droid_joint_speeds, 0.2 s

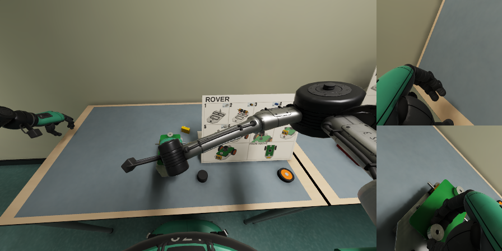R joints 89 19 -106 123 38 -82 100, 352 64 899, -1 1 -100, 97 22 -1, 19, tips 16 30 124, 24 64 125, 6 64 125, -10 43 55, -22 42 50. L joints 84 74 -103 61 124 -32 -64, 540 593 870, 13 26 -96, -90 44 0, 37, tips 15 -21 124, 23 -72 125, 7 -72 125, -10 -40 66, -22 -39 59. Torso joints 287. Base. Head -2 42. Camera 118 -2 1341, 68 -2 -73, -3 -100 0

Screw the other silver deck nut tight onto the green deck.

[-0.43, -0.68, 0.36, -0.62, 0.38, -1.45, 1.56, 0.96, 0.000, 0.000, 0.000, 0.000, 0.000, 0.000, 0.000, 0.000, 0.000, 0.000, 0.000, 0.000, 0.000, 0.000, 0.000, -0.01, -0.01, 0.00, -0.01, 0.01, 0.01, -0.01, 0.62, 0.000, 0.000, 0.000, 0.000, 0.000, 0.000, 0.000, 0.000, 0.000, 0.000, 0.000, 0.000, 0.000, 0.000, 0.000, 0.003, 0.000, 0.000, 0.00, 0.00, 0.00]
